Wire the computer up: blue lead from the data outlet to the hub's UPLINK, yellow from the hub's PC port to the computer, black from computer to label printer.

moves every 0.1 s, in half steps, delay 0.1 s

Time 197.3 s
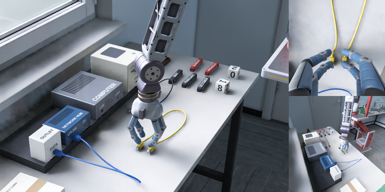C531 R507726558500600500592500461024t518480646i518520646m482519646r482482646e543577568

R493502505r500497501
R495504503r500496501
R495504503r500496501
R496504502
R496504502
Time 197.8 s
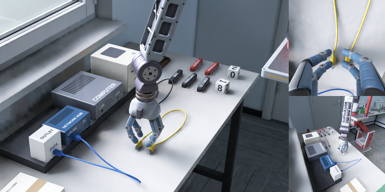C531 R505727558500600500592500461024t518480646i518520646m482520647r482479647e542578569

R494504500r500501500
R492504503
R492502503
R492502503r500501500
R493502502
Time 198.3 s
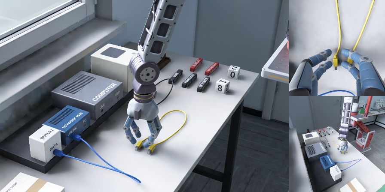C531 R504728559500600500592500461024t518480646i518520646m482520647r482480647e542579570

R495504503
R495504503
R495502503
R495502503
hold
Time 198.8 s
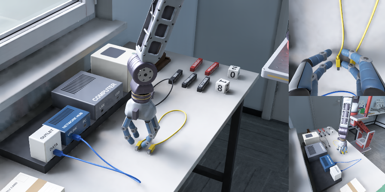C531 R502728560500600500592500461024t518480646i518520646m482520647r482480647e541580570

hold
hold
R501494498
R501488498
R501486498
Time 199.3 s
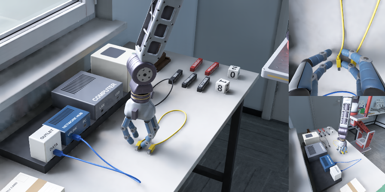C531 R502728560500600500592500461024t518480646i518520646m482520647r482480647e541579570

R503488500t500501500i500499500m500498500r500502500
R506490500t500504500i500496500m500496500r500505500
R510490498t500507498i500490497m500489496r500511496
R510494498t500500501i500499500m500499500r500501500
R511496499t500501500i500499500m500498500r500502500
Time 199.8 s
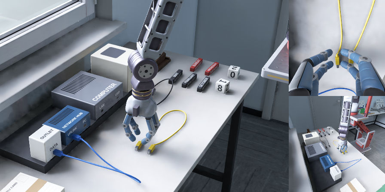C531 R504725559500600500592500461014t518485646i518514645m482514645r482487645e542576570

R508500499t500502501i500499502m500499502r500501502
Rt500505500i500497501m500497501
Ri500496500m500496500r500504500
Rt500505500i500495500m500495500r500505500
Rt500505500i500495500m500495500r500505500
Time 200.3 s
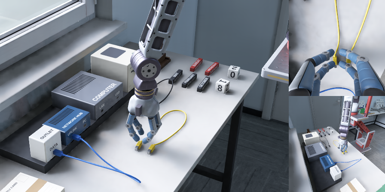C531 R505725559500600500592500461009t518488646i518512647m482512647r482489647e543576570

Ri500495500m500495500r500505500
Rt500505500i500495500m500495500r500505500
Rt500504499i500494498m500494498r500506498
Rt500517491i500475486m500475486r500525486
R500502500t500529481i500460470m500459469r500541469
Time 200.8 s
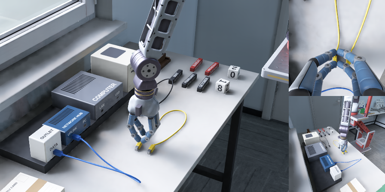C531 R505725559500600500592500461000t518494647i518507647m482506647r482494647e543576570

R501504498t500534475i500455460m500454459r500546459
R501504498t500533476i500456461r500545460
R503504500t500532476m500455460
R502504501
R502504501
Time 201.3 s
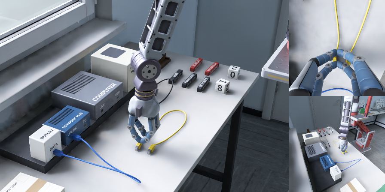C531 R505726559500600500592500461000t518496645i518505646m482505646r482496646e542577570

R500504500
R500504500
R498504499
R500502500
R500502500r500544461
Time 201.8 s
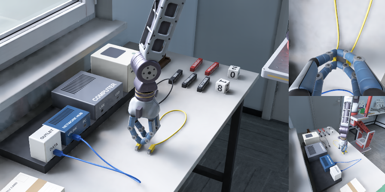C531 R505727559500600500592500461000t518496645i518505646m482505646r482496645e542577570

hold
hold
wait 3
R499502502
R496502502
R495500503
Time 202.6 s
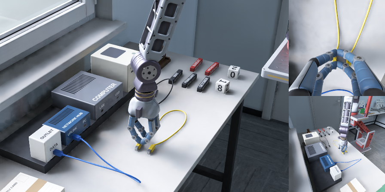C531 R505727559500600500592500461000t518496645i518505646m482505646r482496645e542578570

R493500502
R492500503
R490502502
hold
R493502502t500531477i500456462m500455461r500544462
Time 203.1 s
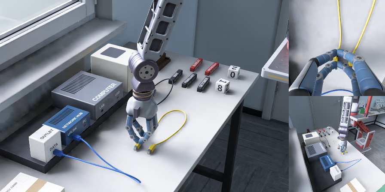C531 R503727560500600500592500461000t518496645i518505646m482505646r482496645e542578570

R493502502m500455460
R493502502
R496502502
hold
R499502502500502500500
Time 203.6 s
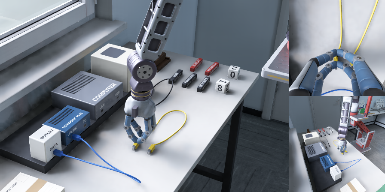C531 R502727560500600500592500461000t518496645i518505646m482505646r482496645e541579571

hold
hold
R502498501
R502494501t500529479i500458466m500457465r500542466
R503492500t500522486i500467477m500466476r500533477
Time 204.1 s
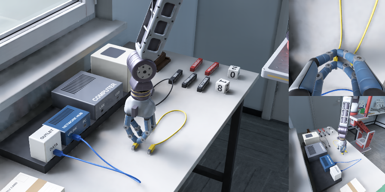C531 R502726561500600500592500460000t518496645i518505646m482505646r482496645e542578571

Rt500506496i500487493m500487493r500512493
R504498498t500494501i500504500m500504500r500495500
R504500498t500493502i500506501m500506501r500494501
Rt500495501r500495501
hold
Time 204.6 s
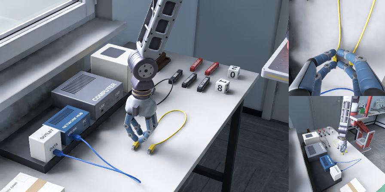C531 R503725560500600500592500460004t518490647i518510646m482509647r482491646e542577571

hold
Rm500501500
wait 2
R497502500
R497504500
R497506500
R498506499
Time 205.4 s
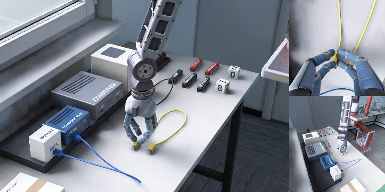C531 R502726560500600500592500460006t518489647i518511647m482511647r482490647e542578571

R498506499
R500506500
R499506502r500498501
hold
R496504502
R495506503r500496502
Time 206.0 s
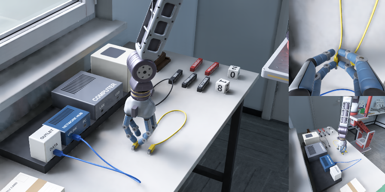C531 R502727560500600500592500460006t518489647i518511647m482511647r482492645e541579571

R492506503r500495502
R495506503
R495506503r500492504
R495506503
R495506503r500494503
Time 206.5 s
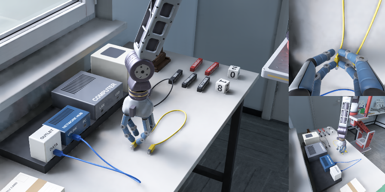C531 R500727561500600500592500460006t518489647i518511647m482511647r482488647e541580572

R495502503r500498501
Rr500501499
Rr500503498
Rr500504498
hold
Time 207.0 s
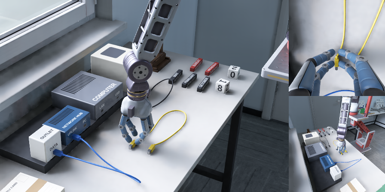C531 R499727561500600500592500460006t518489647i518511647m482512647r482486647e541580572

Rr500503499
Rm500499499
Rr500503499
Rm500498499r500503499
Rr500503499
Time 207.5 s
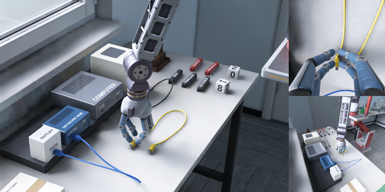C531 R499727561500600500592500460006t518489647i518511647m482512647r482488647e541580572

Rr500503499
hold
R499498502m500497500r500503499
R498496499
R497492500r500504499
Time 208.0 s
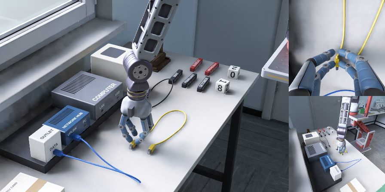C531 R499727561500600500592500460007t518489647i518511647m482511647r482490646e541580572

R497492500i500499500m500497499
R496494505t500504500i500496500m500496500r500503500
R493498505t500505500i500495500m500495500r500504501
R493500505t500505500i500495500
R493500502t500501499i500498499m500498499r500501499
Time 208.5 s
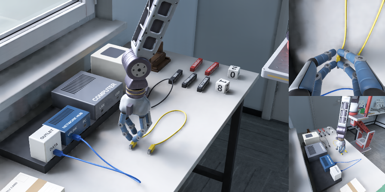C531 R498726562500600500592500460000t518493647i518508647m482507647r482493647e541579573

R497500500t500511494i500483491m500482491r500517491
Rt500523486i500467478m500466477r500533478
Rt500533477i500455463m500454462r500545463
Rt500533476i500456462m500455460r500545461
Ri500456462m500455460
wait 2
R500502500
R500504500t500532477
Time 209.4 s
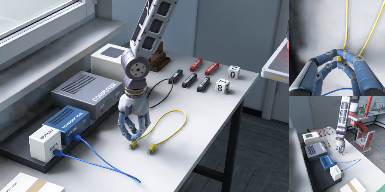C531 R497726562500600500592500460000t518496645i518505645m482504646r482495645e541580573

R500506500
R500506500
hold
R500506500m500455461
R500504500
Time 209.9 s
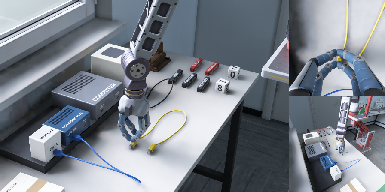C531 R497727562500600500592500460000t518496645i518505645m482504645r482495645e540580573

R497504500
R495504503
R495502503
R495502503
R492502503
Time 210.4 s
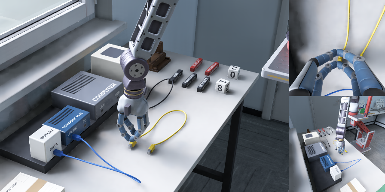C531 R496727563500600500592500460000t518496645i518505645m482504645r482495645e540581573

R490504505
R492504503
R495502503
R496500502
hold
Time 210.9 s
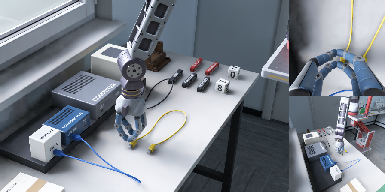C531 R495727563500600500592500460000t518496645i518505645m482504646r482495645e540582574

hold
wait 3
R500488500t500529480i500459467m500459466r500541467
R501472498t500517490i500474484m500474483r500527483
R501456498t500498499i500498498m500499498r500502498
R504448498t500495501i500504501m500505501r500496501
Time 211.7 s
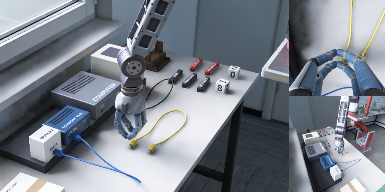C531 R495723563500600500592500460000t518495645i518505645m482505646r482495646e541578574

R504442498t500493501i500507501m500507501r500493501
R505438497t500497501i500505501m500504501r500495501
R505438497t500495501i500507501m500506501r500494501
R508440497t500498500i500503500m500502500r500497500
R505452497t500495500i500505500m500505500r500495500
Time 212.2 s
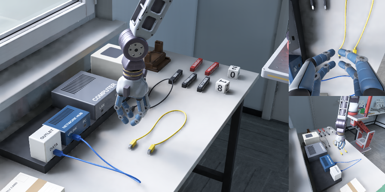C531 R496708563500600500592500460010t518487646i518513646m482513647r482487647e546566575

R504468498t500493500i500507500m500507500r500493500
R500484500m500507500r500493500
hold
hold
hold
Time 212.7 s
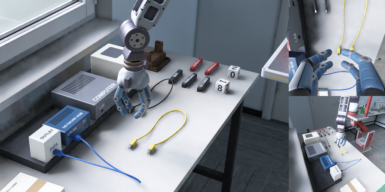C531 R496703563500600500592500460023t518480646i518519646m482520647r482480647e548562575

hold
R502502501
R506504502500504497500
R515510505498512493500
R526516506496522489500
R538522508493530484500
R549526507493538478500
